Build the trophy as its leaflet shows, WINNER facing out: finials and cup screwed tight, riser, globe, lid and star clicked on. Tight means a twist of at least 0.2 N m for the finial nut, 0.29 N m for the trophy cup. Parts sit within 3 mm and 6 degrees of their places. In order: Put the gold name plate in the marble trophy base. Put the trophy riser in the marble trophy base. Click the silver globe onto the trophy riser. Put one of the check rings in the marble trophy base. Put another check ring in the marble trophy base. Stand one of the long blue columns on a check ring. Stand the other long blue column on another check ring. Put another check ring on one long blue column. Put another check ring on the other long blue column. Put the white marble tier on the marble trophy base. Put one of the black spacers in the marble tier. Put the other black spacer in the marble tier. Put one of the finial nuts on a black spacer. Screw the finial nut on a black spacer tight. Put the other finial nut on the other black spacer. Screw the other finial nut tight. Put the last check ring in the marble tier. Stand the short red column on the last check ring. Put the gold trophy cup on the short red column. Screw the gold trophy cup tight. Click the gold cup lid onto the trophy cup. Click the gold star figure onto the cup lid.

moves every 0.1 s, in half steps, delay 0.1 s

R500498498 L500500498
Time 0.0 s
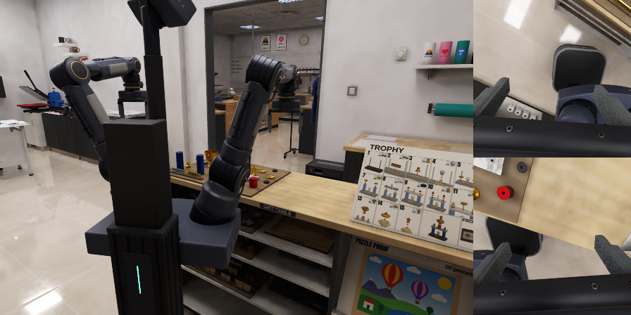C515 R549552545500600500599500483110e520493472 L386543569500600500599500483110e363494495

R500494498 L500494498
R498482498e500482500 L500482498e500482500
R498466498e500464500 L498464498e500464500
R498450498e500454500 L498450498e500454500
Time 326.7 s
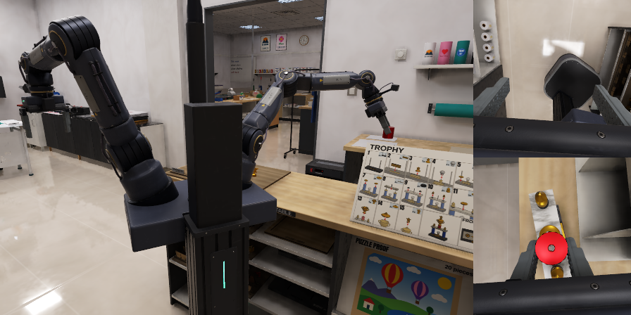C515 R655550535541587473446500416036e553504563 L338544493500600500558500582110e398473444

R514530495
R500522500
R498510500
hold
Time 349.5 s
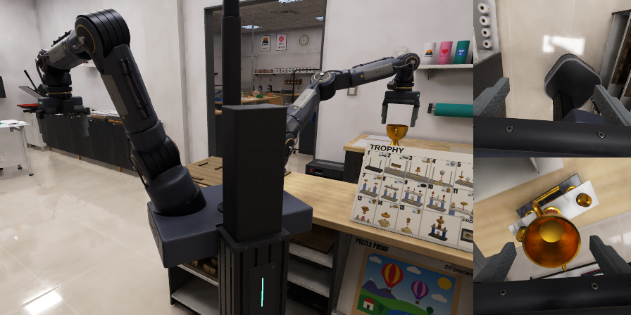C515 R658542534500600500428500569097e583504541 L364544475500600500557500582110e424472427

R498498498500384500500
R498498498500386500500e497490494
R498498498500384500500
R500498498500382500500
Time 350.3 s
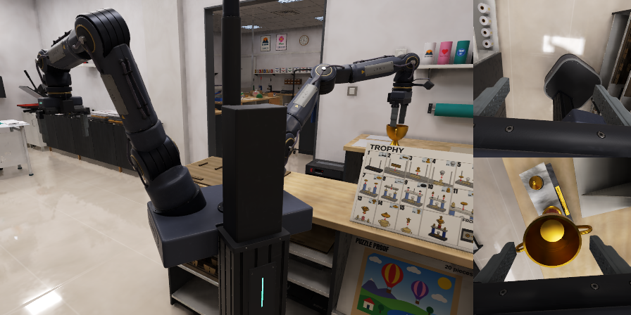C515 R658542535500600500439500421097e581498537 L364544475500600500557500582110e424472427

R498498500500384500500
R500498498500382500500e499492490
R500498498500384500500
R498500498500384500500
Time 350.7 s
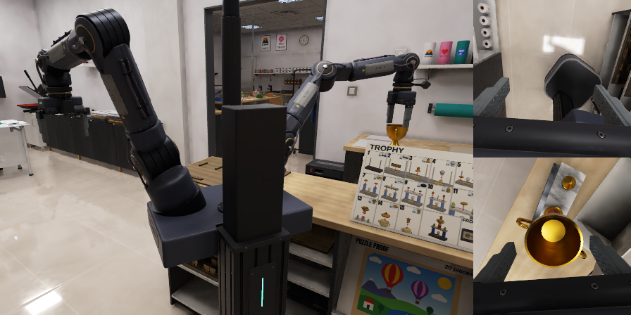C515 R658542535500600500517500402097e581496534 L364544475500600500557500582110e424472427

R498498498500382500500
R498496498500382500500e499492488
R500498498500386500500
R498500498500384500500
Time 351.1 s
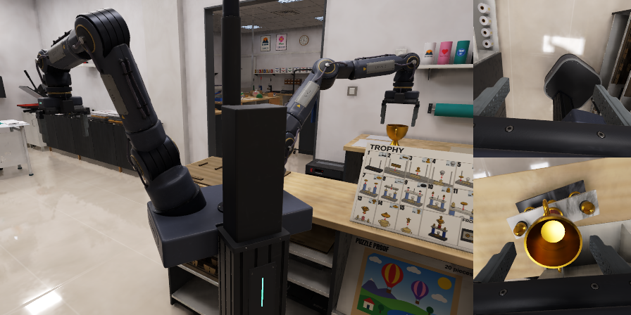C515 R658542534500600500585500447097e581493531 L364544475500600500557500582110e424472427

R498498498500382500500
R498502498500398500500
R500510498500422498500
R498520498500450498500e496498504
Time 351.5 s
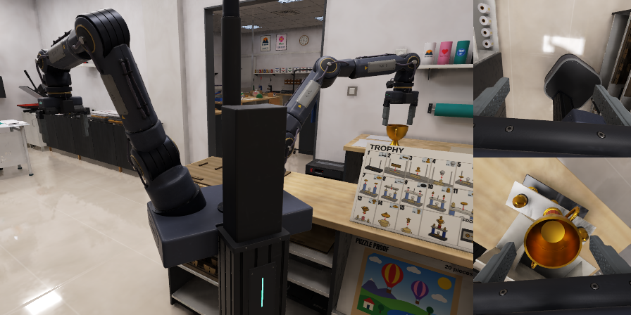C515 R658543534499600500597500524097e581492529 L364544475500600500557500582110e424472427

R498528498500472500500
R498526498500486500460
R500512498500496500460
R498502498500500500460
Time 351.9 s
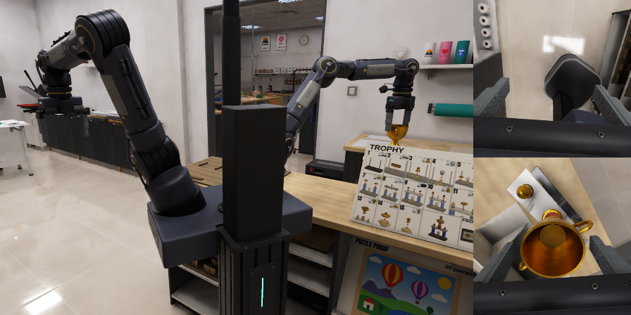C515 R658548534500600500588500548097e580492529 L364544475500600500557500582110e424473427

R498498498
hold
R500498498500500500460
R498498498500500500460
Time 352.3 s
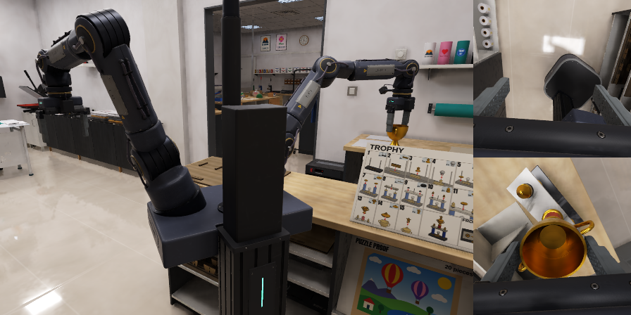C515 R658548534500600500588500548078e580492529 L364544475500600500557500582110e424473427

R496498498500500500490
R498498498500516500490
R498498498500544500490
R498498498500574500500
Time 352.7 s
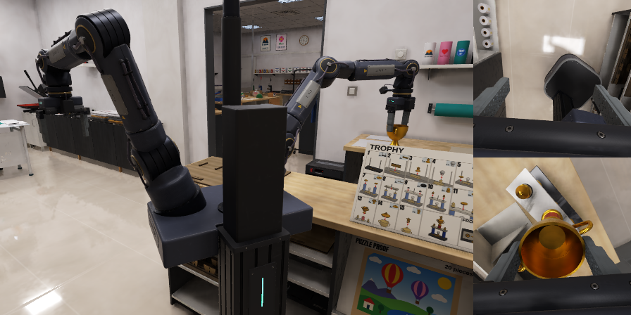C515 R658548534500600500589500545077e580492529 L364544475500600500557500582110e424473427

R498500498500600500500
R498500498500612500500
R498500498500618500500e498510518
R498500498500618500500
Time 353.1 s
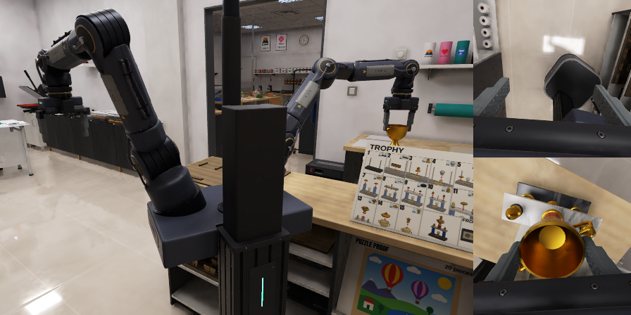C515 R658548534500600500598500481077e580493531 L364544475500600500557500582110e424473427

R498500498500622500500
R498500498500618500500
R498500498500618500500e500516520
R496500500500618500500
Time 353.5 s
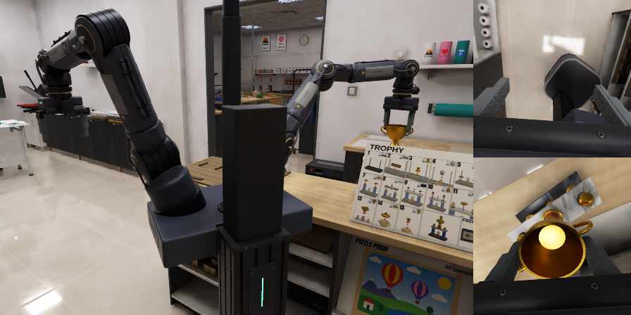C515 R658548534500600500550500413077e580495534 L364544475500600500557500582110e424472427

R496500500500618500500
R496500500500618500500
R496502500500622500500e503516516
R498502500500620500500
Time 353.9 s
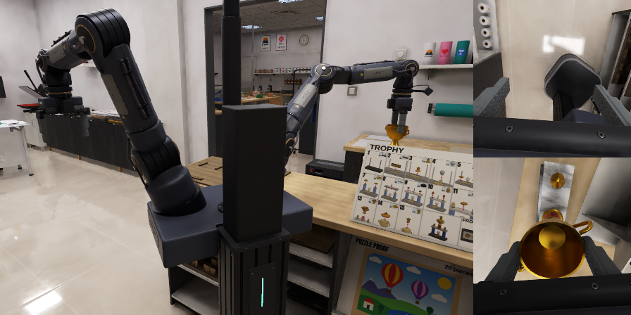C515 R658548534500600500468500405077e580498538 L364544475500600500557500582110e424472427

R498500500500618500500
R498500500500618500500e503518516
R498500500502618500500
R498500502502618500500
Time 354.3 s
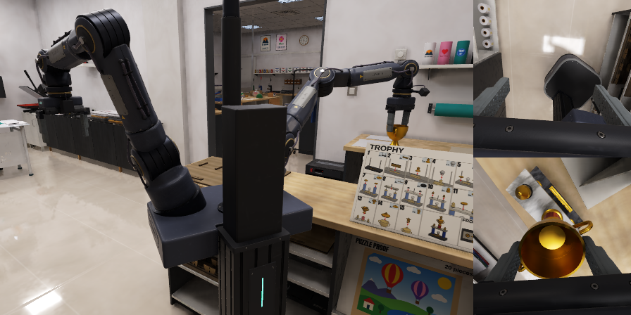C515 R658548534500600500407500463077e581501541 L364544475500600500557500582110e424473427

R498500500500620500500e503518512
R498500500500618500500
R498500500500620500500
R498500500500620500500e505516512
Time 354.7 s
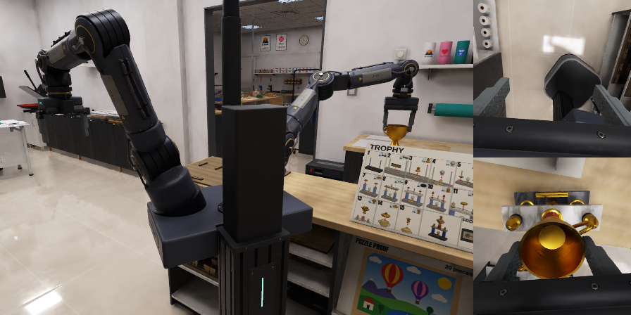C515 R658548534500600500411500545077e582505543 L364544475500600500557500582110e424473427

R498500500500618500500
R498500500500606500500
R500500502500580500500
R500500502500550500500e504512504
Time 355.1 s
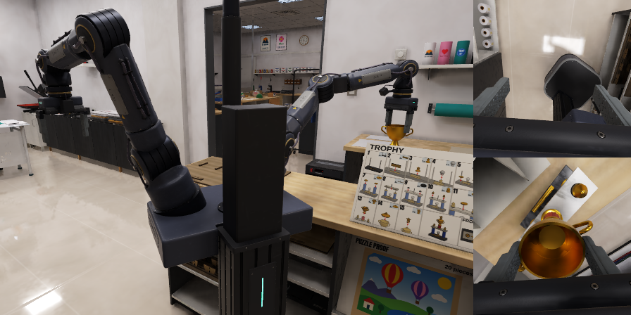C515 R658548534500600500473500596077e583507545 L364544475500600500557500582110e424472427

hold
hold
hold
R500500500500500500520
hold
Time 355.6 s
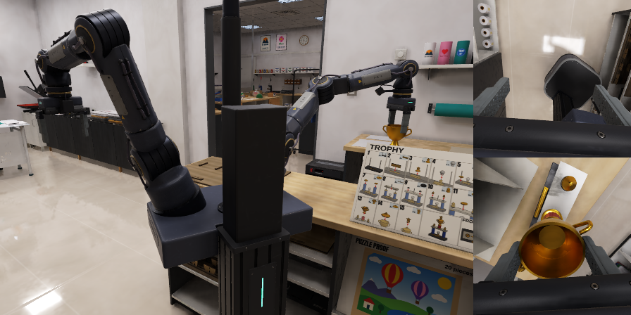C515 R658548534500600500495500600077e583509545 L364544475500600500557500582110e424473427

hold
hold
R498498498
hold
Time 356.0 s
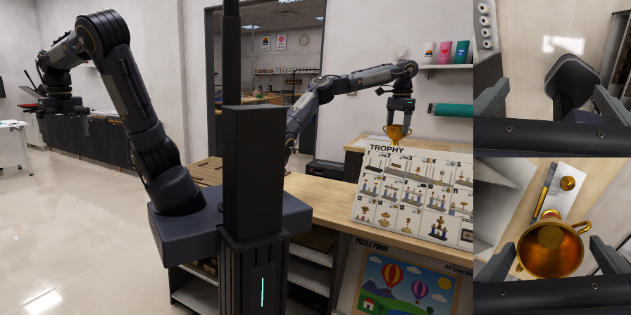C515 R658549535500600500495500600097e583509545 L364544475500600500557500582110e424473427

R498486498500494500500
R498464500500482500500
R498460500500466500500
R498476498500446500500
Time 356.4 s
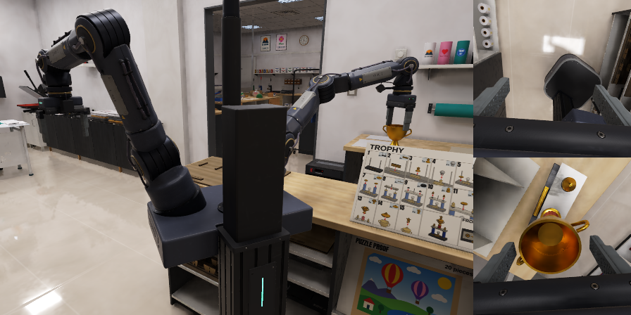C515 R658544535500600499487501599097e584508544 L364544475500600500557500582110e424473427

R498492498502422500500e499492494
R498498498500402500500e496492498
R498500498500386500500
R498500500500382500500
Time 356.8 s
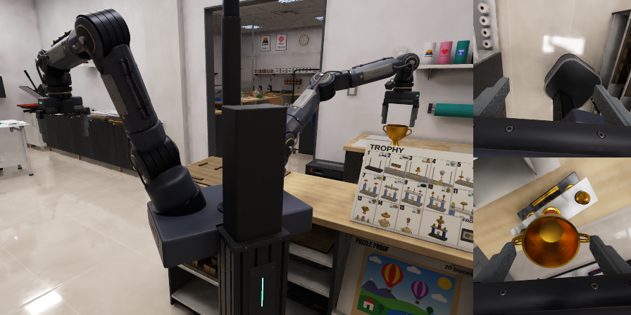C515 R658543535500600499434500575097e583505542 L364544475500600500557500582110e424472427

R498498498500382500500e495488491
R498498500500382500500
R500498498500382500500
R500498498500380500500e497488490
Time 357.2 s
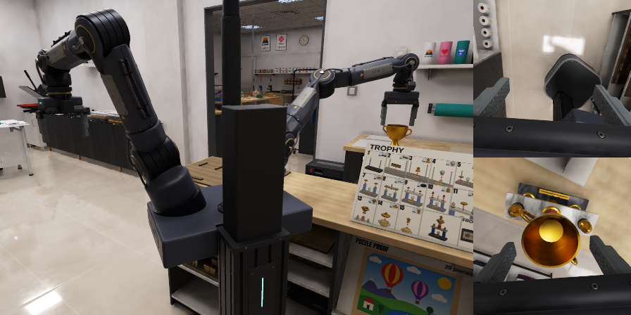C515 R658543535500600500400500500097e582502540 L364544475500600500557500582110e424473427

R500498496500380500500
R498500498500382500500
R498498498500380500500e497488490
R498500498500380500500
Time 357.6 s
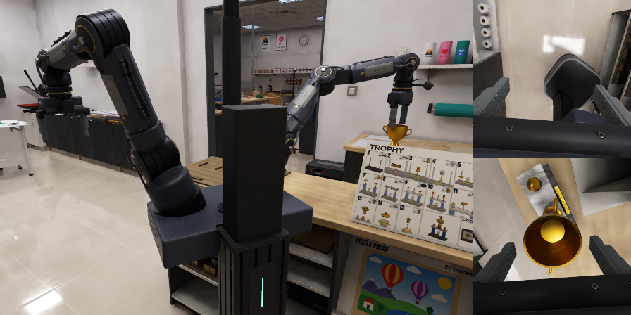C515 R658543535500600500442500418097e581499537 L364544475500600500557500582110e424473427

R498498498500380500500
R498498496500380500500
R498496498500380500500e497490490
R498496498500382500500
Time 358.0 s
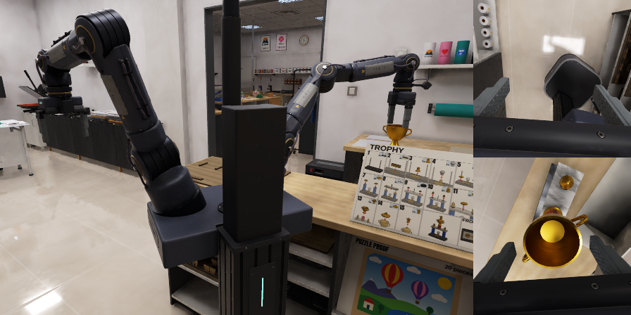C515 R658543534500600500513500401097e581497535 L364544475500600500557500582110e424473427

R498498500500384500500
R498498498500382500500
R498498498500380500500
R500498500500380498500e499492492
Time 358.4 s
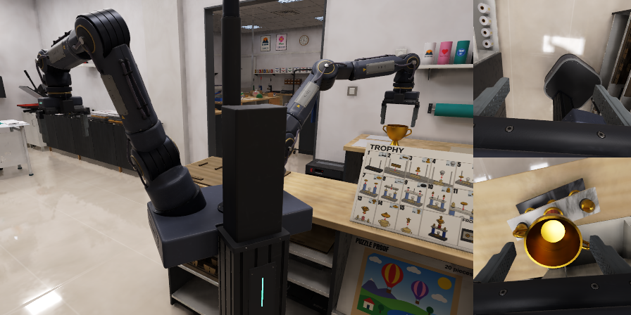C515 R658543534500600501583501444097e581494532 L364544475500600500557500582110e424473427

R500498500500380498500
R498498500500380500500
R498498498500382500500
R500498498500384500500
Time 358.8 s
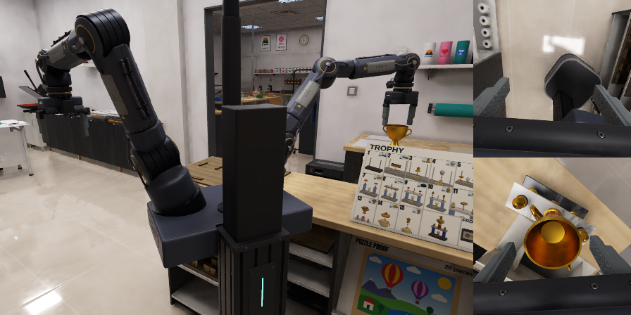C515 R658543535500600500597500526097e581493530 L364544475500600500557500582110e424472427

R500500500500384498500
R500500498500382498500e499496492
R498504498500396500500
R498510498500420500500
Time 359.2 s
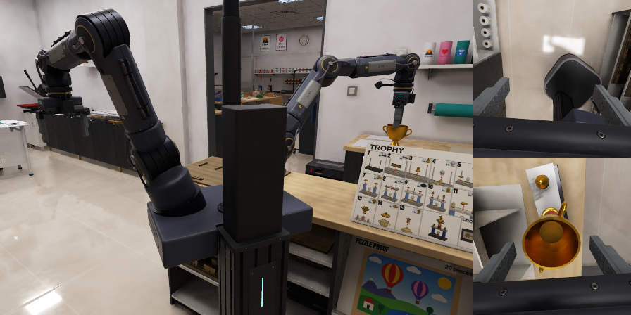C515 R658543534500600500539500592097e581491527 L364544475500600500557500582110e424473427

R498518500500448500500
R498526500500472500500
R498526500500486500460
R498514498500496498460
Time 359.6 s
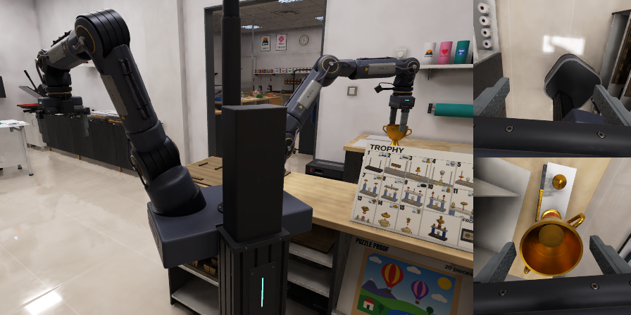C515 R658547535499600500514500599097e581491527 L364544475500600500557500582110e424473427

R498502498500500498460
hold
hold
R500500500500500500460
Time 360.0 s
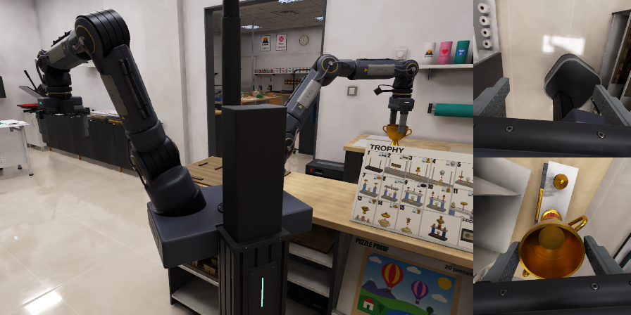C515 R658548534500600500513500599077e580490527 L364544475500600500557500582110e424473427

R500500500500500500490
R500500500500500500490
R500500500500516500490
R500500500500544500500
R500500500500574500500
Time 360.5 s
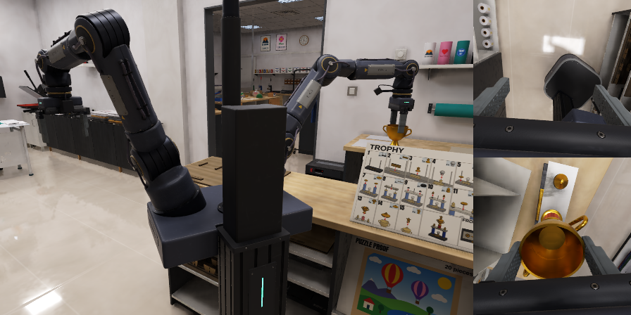C515 R658548534500600500517500599076e580491527 L364544475500600500557500582110e424473427

R500500500500602500500
R500500498500614500500e500510518
R500500498500620500500
R500500498500620500500
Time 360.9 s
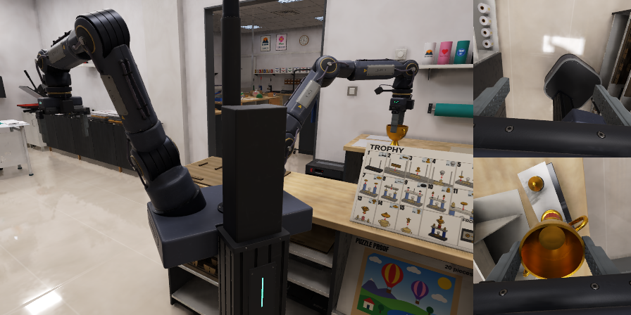C515 R658548534500600500574500567076e580492529 L364544475500600500557500582110e424473427

R500500498502622500500
R498500498502622500500
R498500496500622500500e500512520
R498500496500622500500
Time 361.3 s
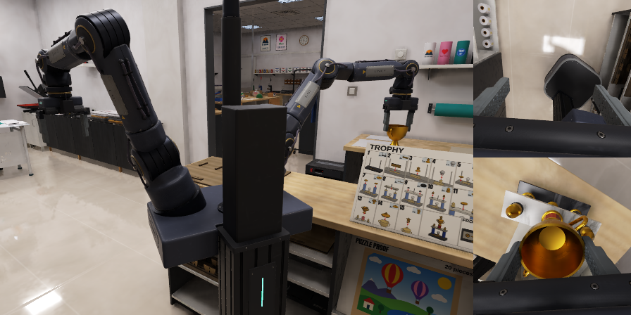C515 R658548535500600501599500487076e580494532 L364544475500600500557500582110e424473427

R496500496500622500500
R496500498500622500500
R496500498500620500500e500516518
R494500497500622500500
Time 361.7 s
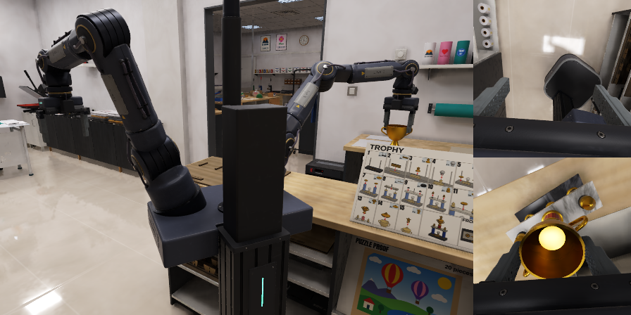C515 R659548534501600500555500416076e580496535 L364544475500600500557500582110e424472427

R496500500500624502500
R496500500502622502500
R496500500502620500500e502516518
R496500502500622500500
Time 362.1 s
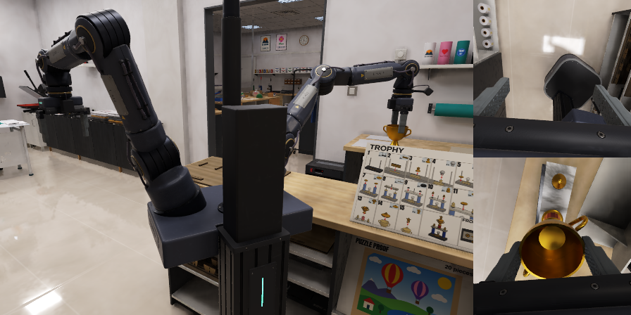C515 R659548534500600500472500404076e581499538 L364544475500600500557500582110e424473427

R496500502502622500500
R496500502502620500500
R498500502500622500500e503518514
R498500502500622500500
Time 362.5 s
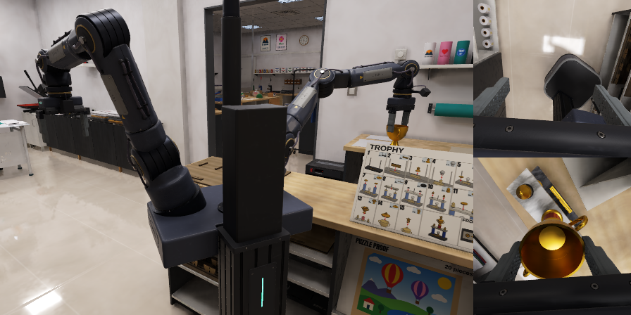C515 R659548534500600500408500460076e582502541 L364544475500600500557500582110e424472427

R498500502500620500500e503518514
R498500502502622500500
R498500502500622500500e503518512
R498500502500622500500
